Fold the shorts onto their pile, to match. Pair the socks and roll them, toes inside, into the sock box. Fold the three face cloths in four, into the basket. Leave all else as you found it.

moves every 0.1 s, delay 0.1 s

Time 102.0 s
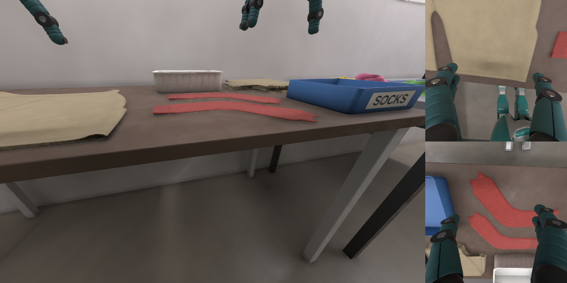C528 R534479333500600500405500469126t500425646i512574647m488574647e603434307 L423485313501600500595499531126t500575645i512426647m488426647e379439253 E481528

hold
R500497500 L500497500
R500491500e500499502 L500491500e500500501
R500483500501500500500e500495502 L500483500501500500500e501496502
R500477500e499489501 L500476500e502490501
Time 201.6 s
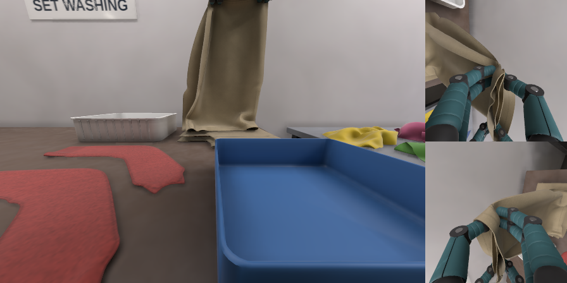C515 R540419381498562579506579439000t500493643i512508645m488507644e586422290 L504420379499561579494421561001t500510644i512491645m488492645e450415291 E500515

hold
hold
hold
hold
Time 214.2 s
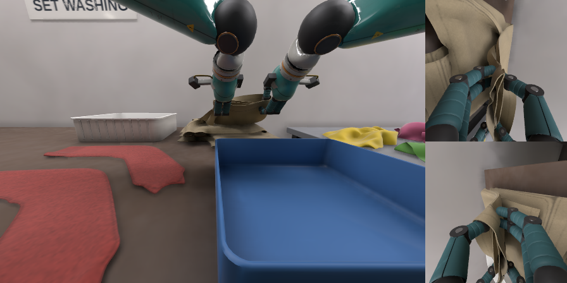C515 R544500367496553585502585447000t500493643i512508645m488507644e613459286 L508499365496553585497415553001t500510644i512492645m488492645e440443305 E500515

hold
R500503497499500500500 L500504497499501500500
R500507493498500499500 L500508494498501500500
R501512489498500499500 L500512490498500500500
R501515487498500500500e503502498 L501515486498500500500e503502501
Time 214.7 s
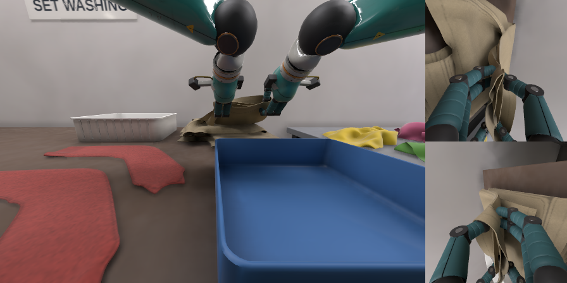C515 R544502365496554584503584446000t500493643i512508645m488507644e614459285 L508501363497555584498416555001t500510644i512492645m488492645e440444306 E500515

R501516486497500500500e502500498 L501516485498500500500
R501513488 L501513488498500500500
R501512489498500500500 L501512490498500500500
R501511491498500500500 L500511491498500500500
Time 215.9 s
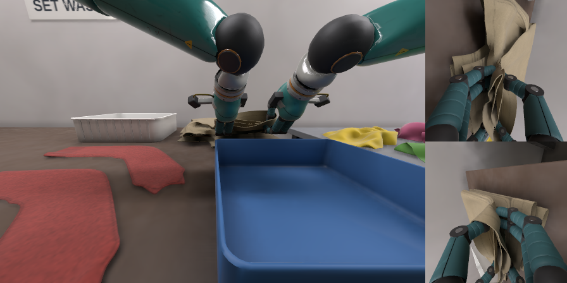C515 R544513356496560580503580440000t500493643i512508645m488507644e616462284 L508512354497560580498420560001t500510644i512491645m488492645e441448306 E500515

hold
Lt500482491
R500499500t500511494i500491496m500492497 Lt500488494i500509496m500509496
Rt500499499i500501499m500501500 Lt500499499i500499500m500499500
Rt500491502i500507501m500508502 Lt500506502i500493502m500493502
Rt500490502i500508501m500509502 Lt500507502i500492502m500492502
Rt500490503i500508502m500509502 Lt500507502i500493501m500492501
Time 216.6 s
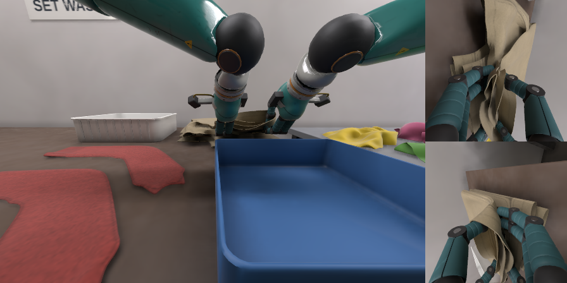C515 R544513356496560580503580440009t500486644i512513645m488513646e616462284 L508512354497560580498420560011t500514645i512486646m488487646e441448306 E500515

Rt500496501i500504501m500504501 Li500497500m500496500
Rm500501500 Lt500501500
Rt500501500 L500500500
R500500499 L500499499
R500499498t500499500i500501500m500501500 Lt500501500i500499500m500498500
L500499498
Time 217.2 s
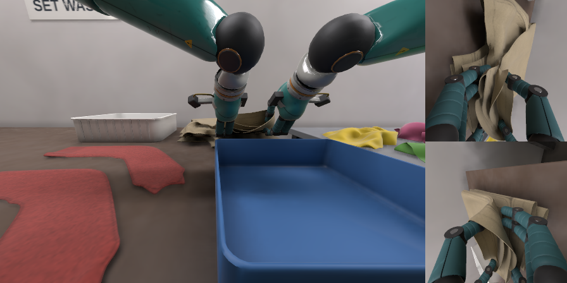C515 R544513355496560580503580440016t500483645i512516646m488517647e616462284 L508512354497560580498420560017t500517645i512484646m488483646e441447306 E500515

R500498498t500496500i500504500m500504500 L500498498t500504500i500496500m500496500
R500498498t500496500 L500498498t500504500m500495500
R500498498t500496500i500504500m500504500 L500498498t500504500i500496500
R500499497t500495500i500505500m500505500 L500499497t500505500i500495500m500496500
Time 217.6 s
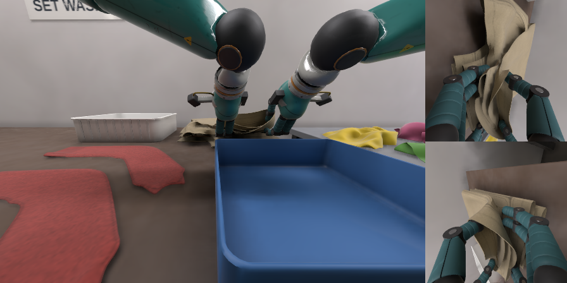C515 R544512355496560580503580440023t500479645i512520646m488520647e616461284 L508511353497560580498420560024t500521646i512480646m488480646e441447306 E500515

R501499497 L501499497m500496500
R501499497t500497500m500503500 L501499496t500503500
R500499496t500498500i500502500m500502500 L500499495t500502500i500498500
R500499494 L500499495
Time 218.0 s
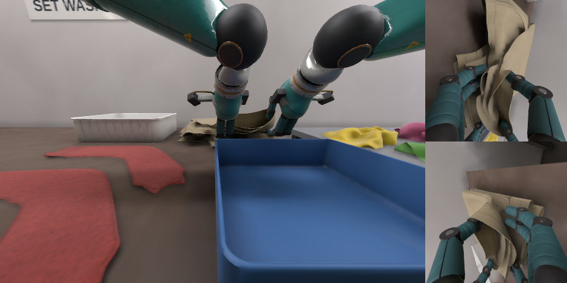C515 R545511353496560580503580440032t500475645i512524647m488524647e616461283 L508511351497560580498420560032t500525646i512476646m488475646e441447306 E500515

R501499493t500498500i500502500m500502500 L500499494t500502500i500498500m500499500
R501500492m500501500 L501499492t500501500
R501500491m500501500 L501499491t500501500m500499500
R501499491i500501500 L501499491t500501500i500499500
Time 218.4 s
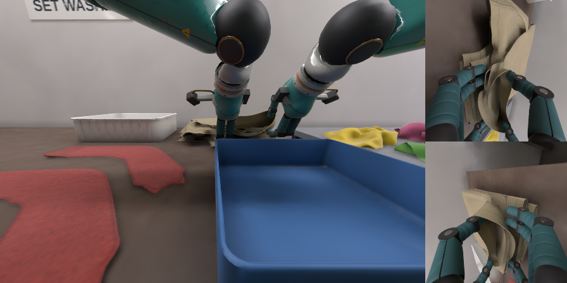C515 R545511350496560580503580440035t500473645i512526647m488526647e618461282 L508511348497560580498420560035t500527646i512474646m488474646e442446306 E500515

R500499490t500499500i500501500m500501500 L501499490i500499500m500499500
R500499490 L501499490t500501500
R501499490t500498500i500501500m500502500 L500499490t500501500i500499500m500499500
R501499490t500499500i500501500m500501500 L501499490t500501500i500499500m500499500
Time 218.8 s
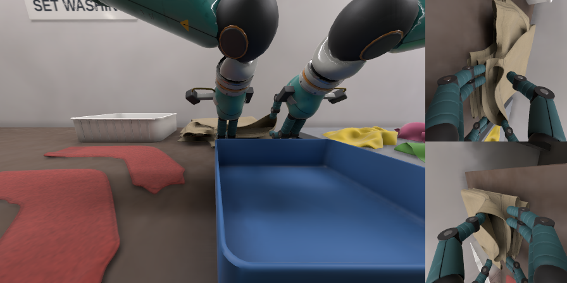C515 R545511346496560580503580440036t500473645i512526647m488526647e619461281 L509510344497560580498420560037t500527646i512474646m488474646e442446306 E500515

R501499490t500498500i500501500m500502500e501495498 L501499490t500502500i500498500m500498500e504496499
R501499491t500499500i500501500m500501500 L501499490t500501500i500499500m500499500
R500497491499500500500t500499500i500502500m500501500 L500498491499499500500t500501500i500499500m500498500
R500494491498500500500t500499500m500501500 L500494492498499499500t500501500i500499500m500499500
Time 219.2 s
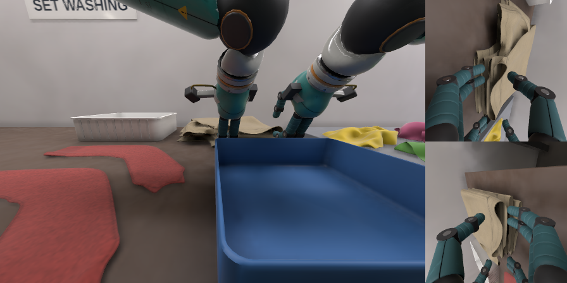C515 R545510342496560580503580440039t500471646i512527647m488528647e619459280 L509509340497560580498420560040t500529646i512472647m488472647e444444306 E500515

R501491491497500500500 L501491491497500500500i500498500m500499500
R501487491496500500500t500499500m500501500 L501487491496500500500t500501500m500499500
R501484491496500499500t500498500i500501500m500502500 L501483492496500500500t500502500
R500481493496500499500t500499500 L500481494496500500500m500499500
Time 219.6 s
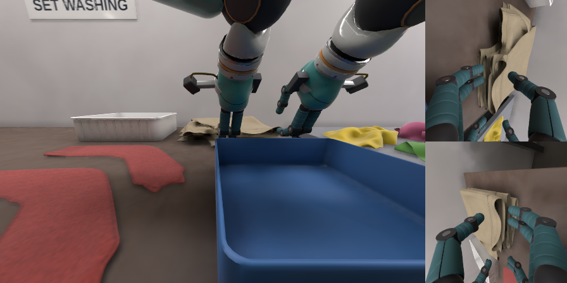C515 R546505337496564577503577436041t500470646i512529647m488529647e620455278 L509505336497564577497423564042t500530646i512471647m488471647e442441305 E500515

R500481496496500500500t500499500i500502500 L500480496496500500500i500499500m500499500
R500480500494500500500t500499500i500501500 L500480499495500499500m500499500e492485495
R499480503493500499500i500501500m500501500 L499480503493500499500t500501500i500499500m500499500
R497478506493500499500 L497478506492500500500m500499500
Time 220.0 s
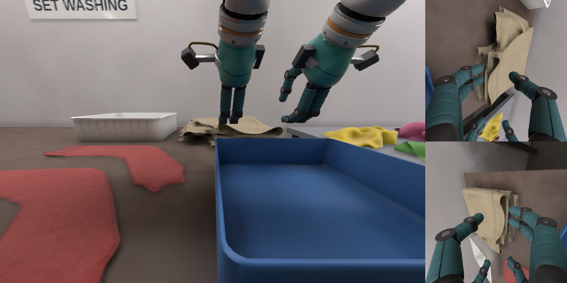C515 R546497336497569572503572431044t500469646i512530647m488530647e620449277 L509497334497569572497428569044t500531646i512470647m488470647e439435303 E500515

R496477509492500500500t500499500i500501500 L496476508492500500500i500499500m500499500
R496475511492500500500e491485505 L496475511493500500500m500499500
R495475511493500499500t500499500i500501500m500501500e489485507 L496475512493500500500t500501500i500499500m500499500
R495474512493500499500i500501500 L495475512492500499500m500499500
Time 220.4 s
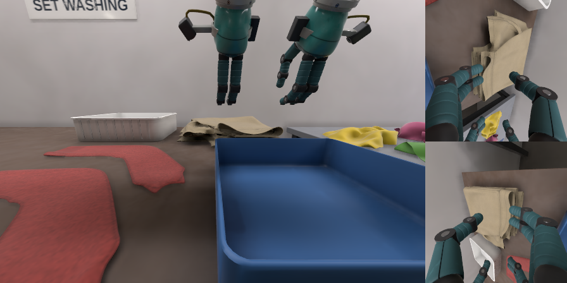C515 R544487340497577564503564423046t500468646i512531647m488531647e616444279 L508487338497577564497436577046t500532646i512469647m488469647e435431301 E500515

R495476513492500500500t500499500i500501500m500501500 L494476512492500499500t500501500i500499500m500499500
R495477513492500500500i500501500 L494476513493500500500i500499500m500499500
R495479512493500499500t500499500i500501500m500501500 L495479512493500500500t500501500m500499500
R495482510493500499500 L496482511493499500500i500499500m500499500
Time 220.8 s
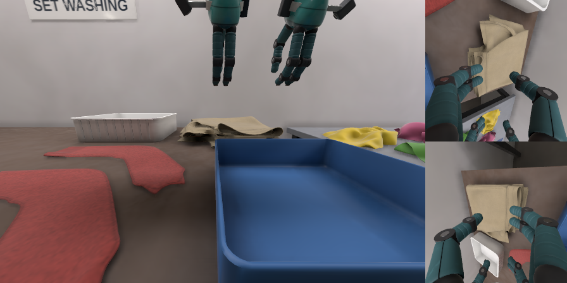C515 R542477345497584554504554416047t500467645i512532647m488532647e610440284 L505476343498584554497446584047t500533646i512468647m488469647e432429300 E500515

R496485509493500500500t500499500i500501500m500501500 L496485510493499500500t500501500i500499500m500499500
R497489507493501500500i500501500m500501500 L497490507492500500500m500499500
R498493505493501499500 L498493505493500500500i500499500
R499497503496500499500 L499497502496500500500
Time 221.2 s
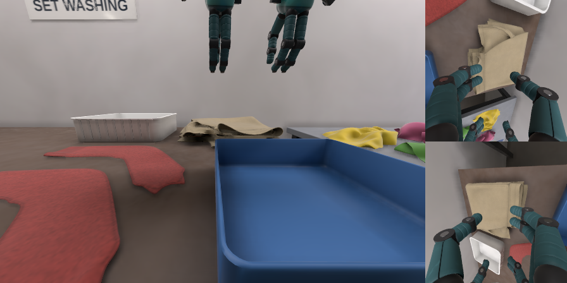C515 R540471348498590544504544411049t500466645i512532647m488532647e605438287 L504471346498590544496456590049t500534646i512468647m488468647e434428299 E500515

R500499501 L500499501
hold
hold
hold
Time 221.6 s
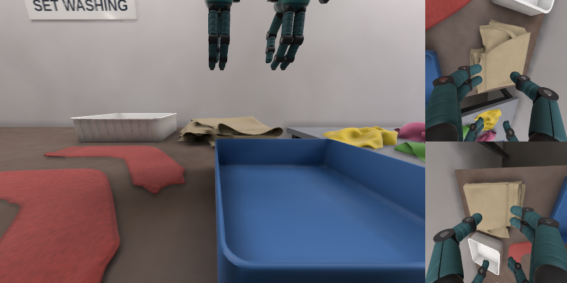C515 R540471348498591542504542410049t500466645i512533647m488533647e604437288 L504470346498591542496458591049t500534646i512467647m488468647e434428300 E500515

hold
hold
L500501500
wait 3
R500497500 L500497500
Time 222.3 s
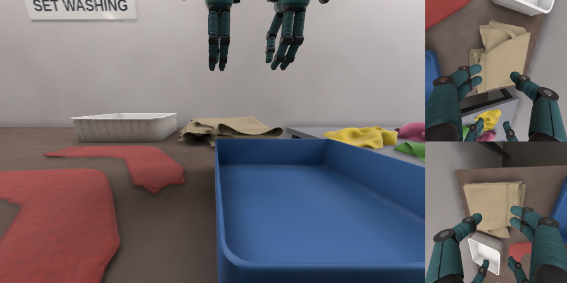C515 R540471348498591542504542410049t500466645i512533647m488533647e604438288 L504471346498591542496458591049t500534646i512467647m488468647e434428300 E500515

R500491500e500497501 L500491500e501495499
R500483499e499494501 L501483499501500500500e500490499
R500476499501500500500e498488500 L501476499e501484498
R500472499e497483499 L500472499501500500500e502480496
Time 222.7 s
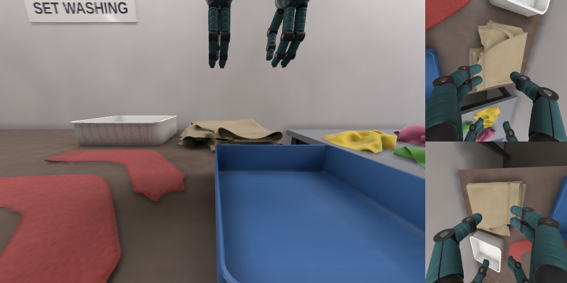C515 R540469347498590543504543410049t500466645i512533647m488533647e603440287 L504469345498590543496457590049t500534646i512467647m488468647e435430298 E500515

R500470499501500500500e497481498 L500470499e502479495
R500474499e497480496 L500474499e502479495
R500475500e498477494 L500475499501500500500e501476493
R500475500501500500500e497476493 L500476499e502475491
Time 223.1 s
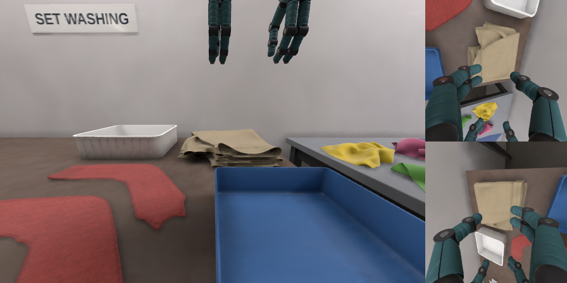C515 R540468345498590544504544410049t500466645i512533647m488533647e602442284 L504468343498590544496456590049t500534646i512467647m488468647e435431294 E500515

R500475499e497476492 L500475499e503475490
R500478499e497478492 L500478499e503478490
R500484499e496482493 L500483500e503482491
R500486500e496484492 L500486500e503484490
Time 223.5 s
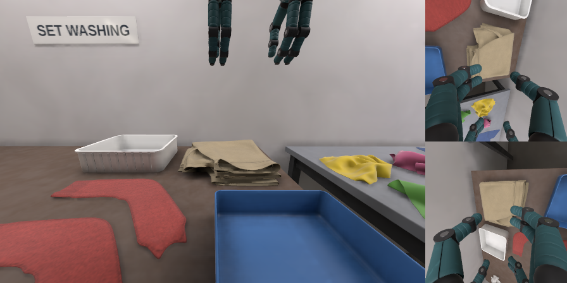C515 R540470344498590544504544410049t500466645i512533647m488533647e600444280 L504470342498590544496456590049t500534646i512467647m488468647e437432289 E500515

R500483501e494482490 L500483501e505482487
R500487501499500500500e493482488 L500487501e507484485
R500497502498500500500e491487488 L500497502498500500500e509490485
R500507504498500500500e494498495 L500507504
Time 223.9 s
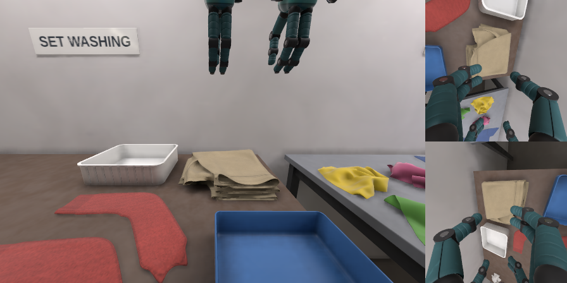C515 R540477343498590543504543410049t500466645i512533647m488533647e597449274 L504477341498590543496457590049t500534646i512467647m488467647e440438282 E500515

R500508504
R501507502499500500500 L499507502499500500500
hold
hold
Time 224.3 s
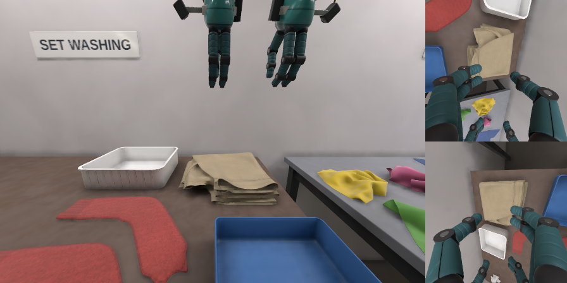C515 R540480344498591542504542409049t500466645i512533647m488533647e597450274 L504480342498591542496458591049t500534646i512467647m488467647e440440281 E500515

hold
B499502498
B497505495
B495509491
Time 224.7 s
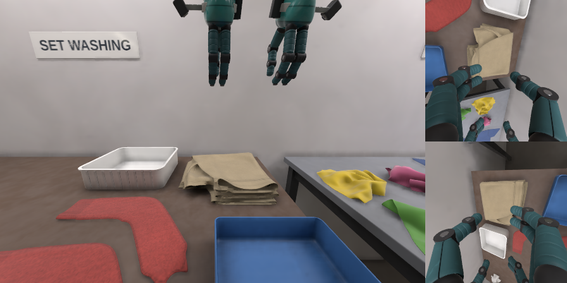C515 R540480344498591542504542409049t500466645i512533647m488533647e596451274 L504480342498591542496458591049t500534646i512467647m488467647e440440281 E500515

L499497498 B493514487
B491518483
B489522480
B488525477
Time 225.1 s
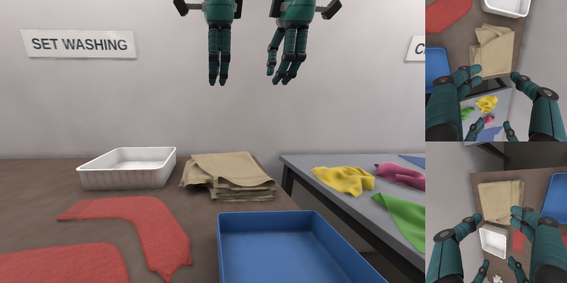C515 R540480344498591542504542409049t500466645i512533647m488533647e596450274 L504479342498591542496458591049t500534646i512467647m488467647e440440282 E500515

B487528473
B485531470
B483533468
B483535467
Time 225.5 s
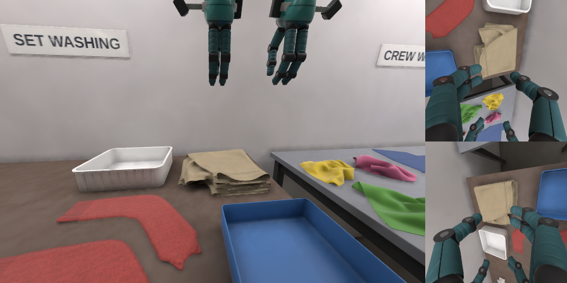C515 R540480344498591542504542409049t500466645i512533647m488533647e597450274 L504480342498591542496458591049t500534646i512467647m488467647e440440282 E500515

B483536466
B482538464
B481539463
B481539463
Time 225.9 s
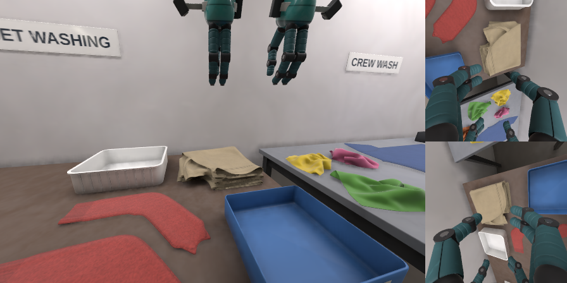C515 R540480344498591542504542409049t500466645i512533647m488533647e597450274 L504480342498591542496458591049t500534646i512467647m488467647e440440282 E500515

B481538464
B482538464
B483537465
B483535467
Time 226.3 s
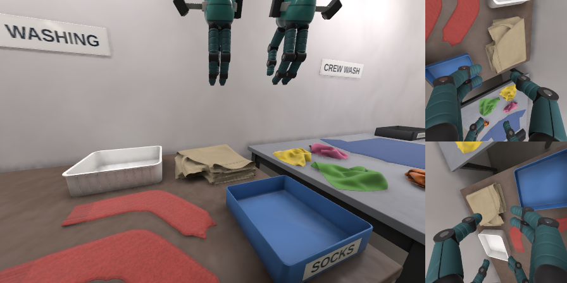C515 R540479344498591542504542410049t500466645i512533647m488533647e597450274 L504479342498591542496458591049t500534646i512467647m488467647e441440282 E500515

B484533469
B485531470
B486528473
B487525476
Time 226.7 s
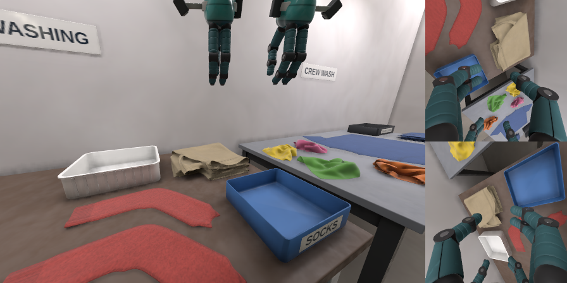C515 R540479344498591542504542410049t500466645i512533647m488533647e597450274 L504479342498591542496458591049t500534646i512467647m488467647e441440282 E500515

B489522479
B491518483
B493514487
B495510491
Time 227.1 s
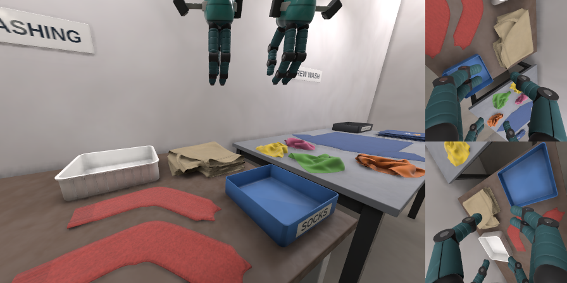C515 R540479344498591542504542410049t500466645i512533647m488533647e597450274 L504479342498591542496458591049t500534646i512467647m488467647e441440282 E500515

B497506494
hold
hold
hold
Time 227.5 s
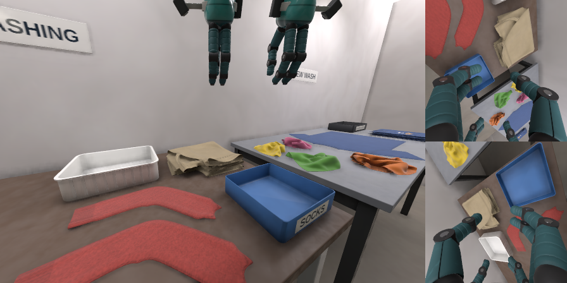C515 R540479344498591542504542410049t500466645i512533647m488533647e597450274 L504479342498591542496458591049t500534646i512467647m488467647e440440282 E500515

E505512
E514537
E525563
E530576
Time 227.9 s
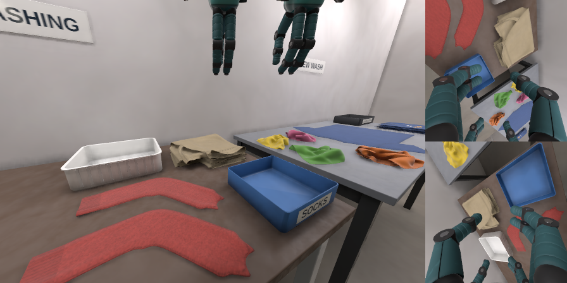C522 R546476342500591542500542409049t500466645i512533647m488533647e599448270 L510476342500591542501458591049t500534646i512467647m488467647e443437285 E503522

E526565
hold
hold
hold
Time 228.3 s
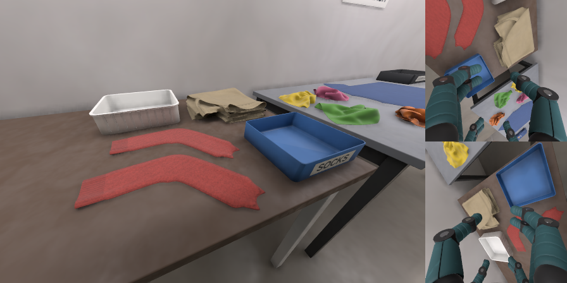C534 R556471339504591542491542410049t500466645i512533647m488533647e602443262 L520471343504591542509458590049t500534646i512467647m488467647e449432292 E508535

hold
hold
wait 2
R499502500499496499500 L497502500499504501500
R497505500497492499500 L494505500497507502500
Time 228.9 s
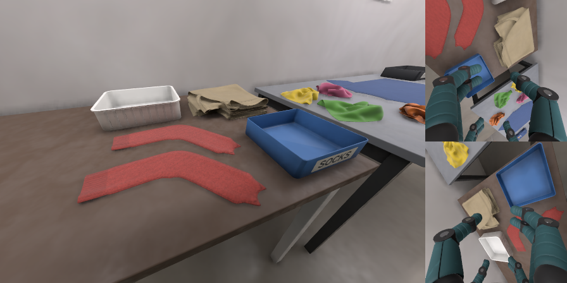C535 R556471339504591542492542410049t500466645i512533647m488533647e602442262 L520471343504591542510458590049t500534646i512467647m488467647e448432292 E508535

R493508499496491498500 L488508501497508502500
R490511499497491498500i500499500m500499500 L483511501497508502500t500499500i500501500m500501500
R488515498497491498500 L478515501497509502500
R486518498496491498500t500501500 L474519501496509502500
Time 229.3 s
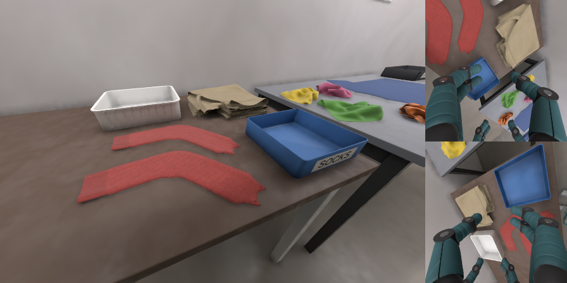C535 R553475339501593538505538408049t500466645i512532647m488532647e601445264 L515475343506593537522462590049t500533646i512467647m488468647e441435294 E508535

R484521498496491499500 L471521502496508502500
R482524497497491499500m500499500 L468523502497508502500t500499500
R481526497497491498500 L465526501497509502500
R480526497497491498500t500501500i500499500 L464526501496509502500
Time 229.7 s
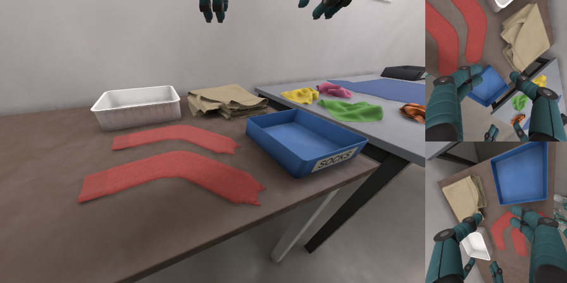C535 R546485338498594533519532407047t500467645i512532647m488532647e598449267 L501485344508594532535467588047t500533646i512468647m488468647e427441294 E508535

R480527497497491499500 L462527501496508503500i500501500m500501500
R480528497497491499500 L462529501497508503500
R480528497496491498500 L462529501497508502500
R481528497496491498500t500501500i500499500m500499500 L463528500496508502500t500499500
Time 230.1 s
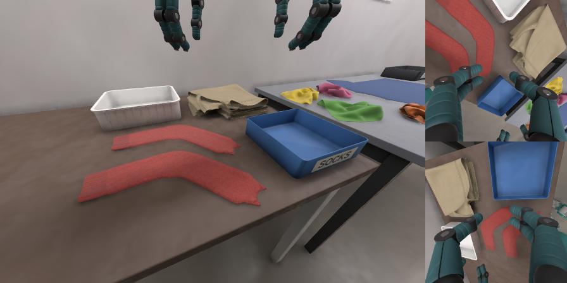C535 R537497336497596528532527409046t500468645i512531647m488531647e593454271 L485497345508596527547473584047t500532646i512469647m488469647e413447292 E508535

R481528497497491498500 L464528500496509502500i500501500m500501500
R483527497497491499500 L466527500497509502500
R485525498497491499500 L469525500497508502500i500501500
R487524498497491498500 L472524499497508503500
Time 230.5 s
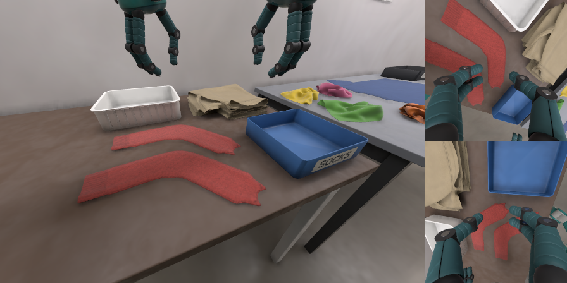C535 R529509335496597522545522413045t500468646i512531647m488531647e588460274 L470509345508597521558478578045t500531646i512469647m488469647e403453289 E508535

R488524499497491498500 L474524499497508503500
R489524499496492499500 L474524499497509502500
R489525499496492499500 L474526498496509502500
R489526499497491498500 L474526498497508502500
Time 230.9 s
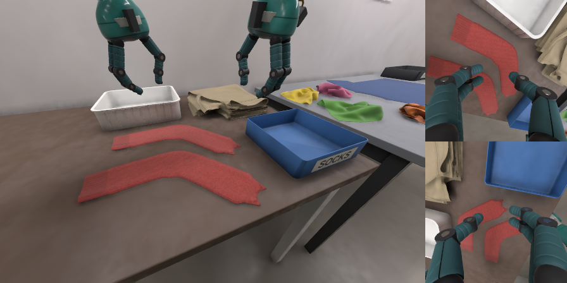C535 R524520334496599516556516419045t500469646i512531647m488531647e582465276 L458520344507599515569484571045t500531646i512470647m488470647e397457286 E508535

R489527499497491498500 L473527498497508502500
R490528499497491498500 L473527497497508502500
R490527499497491498500 L474527497497508502500
R490526499497491499500 L475526498497508502500
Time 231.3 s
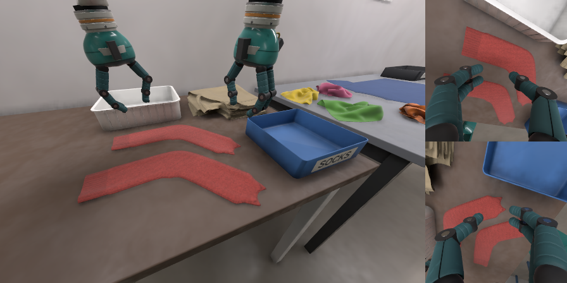C535 R520531334497599510567510427045t500469646i512531647m488531647e576471277 L447531343506599510577489563045t500531646i512470647m488470647e392462284 E508535

R491524499497491499500 L477524498497509503500
R492523499497491498500 L480522498497509503500
R493518500497491498500 L484519498497508502500
R494515500497491498500 L487516498497508502500
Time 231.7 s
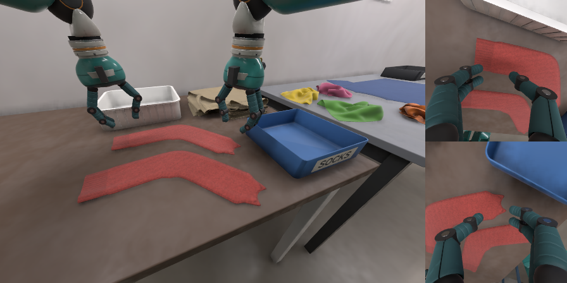C535 R516542333498600505577505436045t500469646i512531647m488531647e569476278 L437541343503600505585495553045t500531646i512470647m488470647e391466282 E508535

R496511500497491498500 L490511499497509502500e503501502
R498507500497492499500 L494506500497508502500
R499503500498495500500 L498502500498505501500
L499502499
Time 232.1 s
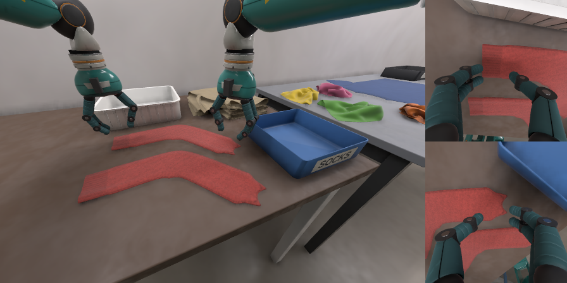C535 R515546334500600500584500446045t500469646i512531647m488531647e565477278 L434546342500600500591499542045t500531646i512470647m488470647e392466283 E508535

hold
hold
R500504501 L499504500
R500509501501500500500 L498509500501500499500
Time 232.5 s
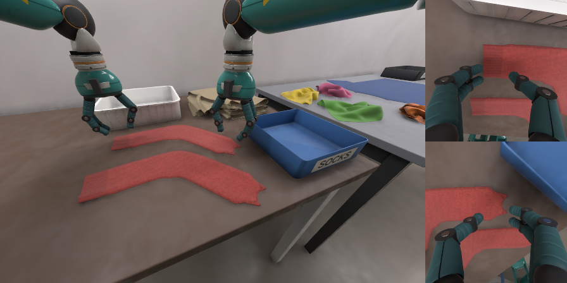C535 R514546334500600500584500446045t500469646i512531647m488531647e564478278 L433546342500600500591500542045t500531646i512470647m488470647e392467283 E508535

R500512501501500501500 L497512500
R499511502 L497510500501500499500
R500511502501500501500 L497510500
R499511501501500502500 L497511500501500499500
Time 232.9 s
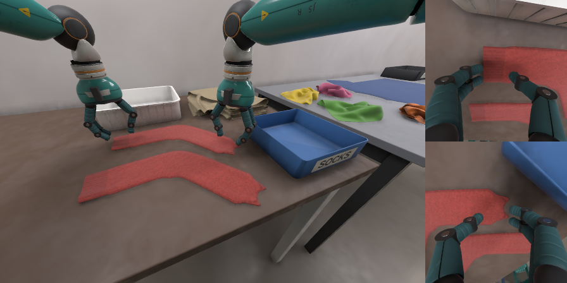C535 R514551334498600501585502447045t500469646i512531647m488531647e564480278 L432551342502600501591498542045t500531646i512470647m488470647e391469282 E508535

R500511501 L497511500501500498500
R499510501501500501500 L497511501
R499510501501500501500 L496511500500500499500
R499510501501500501500 L498510500500500499500
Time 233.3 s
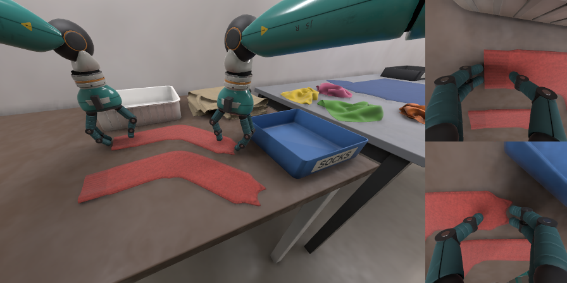C535 R514556335496600502584504447045t500469646i512531647m488531647e564483277 L431556342504600502591496541045t500531646i512470647m488470647e391472282 E508535

R500507501 L498506500
hold
hold
hold
R499502501t500504500i500498500m500497500 L501504500t500497499i500501500m500501500
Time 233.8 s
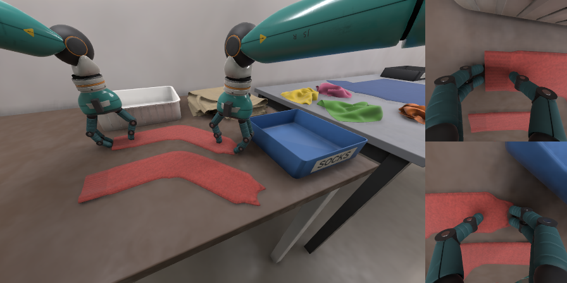C534 R514557335496600503584505447044t500469646i512530646m488530647e563484277 L430557343504600502591496542044t500531646i512470646m488470646e391472282 E508535

R498502502t500511497i500492498m500492498 L502504501t500492498i500505499m500505499
R497502502t500519494i500485496m500485496 L503504501t500485496i500511498m500511498
R497502502t500523492i500481495m500481495 Lt500479493i500517496m500517496
R498500503t500518493i500484496m500484496 L503503501501500499500t500480493i500517496m500517496
